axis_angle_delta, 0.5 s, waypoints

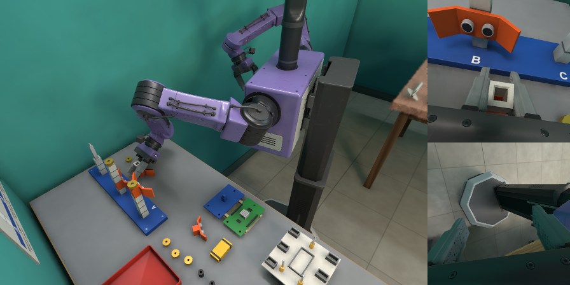R 255 -222 192, -49 -1 -87, -86 16 48, 94. L 515 365 33, 21 81 -54, 97 -25 0, 28. Base. Camera -142 796 758, 40 -65 -64, -87 -49 -6

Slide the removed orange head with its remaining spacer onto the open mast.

right position: 0.0 0.0 0.0; rotation: 0.66 0.75 -0.03 0.5
left position: 0.0 0.0 7.2; rotation: -0.09 -0.61 -0.79 0.4; gripper: 0.0
base: 0.0 0.0 0.0
